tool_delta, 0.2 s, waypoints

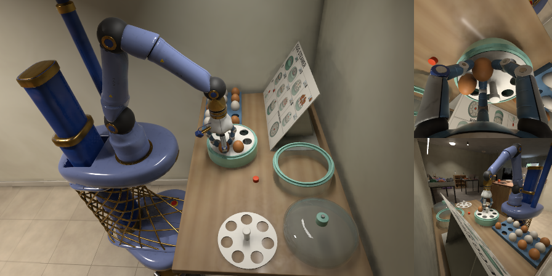R -30 692 713, 2 100 0, -9 0 100, 38, tips 0 -27 146, 23 13 146, -23 13 147. Base. Camera 780, -9 67 74, 99 13 0

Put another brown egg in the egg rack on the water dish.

R500500500500500500506t500497500i503501500m497502500
